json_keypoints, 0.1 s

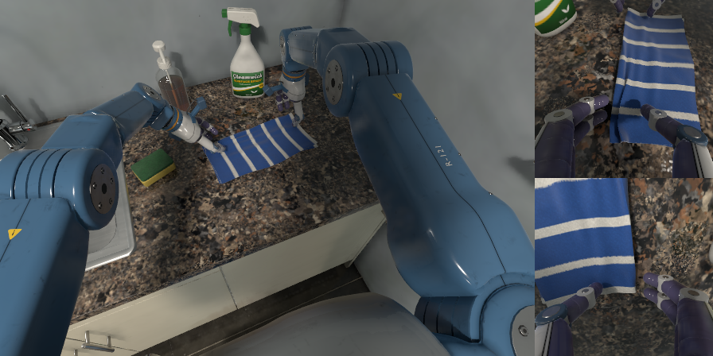R 722 -342 29, 8 -3 -100, 100 4 8, 55, tips 0 -37 146, 12 35 147, -12 35 146. L 700 -105 31, 8 -59 -80, -99 -16 2, 44, tips 0 31 145, 12 -29 147, -12 -31 146. Camera 148 -28 631, 52 -22 -82, -38 -92 1
{"right": {"points": [712.1, -338.2, 148.4, 684.0, -342.9, 25.9, 759.0, -340.1, 31.8], "thumb": [0.0, -37.4, 145.5], "index": [11.5, 34.6, 146.7], "middle": [-11.5, 35.3, 146.5]}, "left": {"points": [689.7, -33.7, 126.7, 668.1, -110.1, 31.2, 731.2, -99.6, 30.0], "thumb": [0.0, 31.4, 145.3], "index": [11.5, -28.6, 146.6], "middle": [-11.5, -30.7, 146.3]}}

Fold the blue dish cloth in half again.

{"right": {"points": [708.9, -334.3, 168.4, 682.6, -339.7, 45.5, 757.8, -336.5, 52.5], "thumb": [0.0, -36.8, 145.6], "index": [11.5, 36.2, 146.7], "middle": [-11.5, 35.6, 146.4]}, "left": {"points": [685.2, -21.8, 140.7, 664.6, -99.2, 45.5, 729.2, -88.2, 45.2], "thumb": [0.0, 32.1, 145.2], "index": [11.5, -30.8, 146.4], "middle": [-11.5, -31.8, 146.1]}}
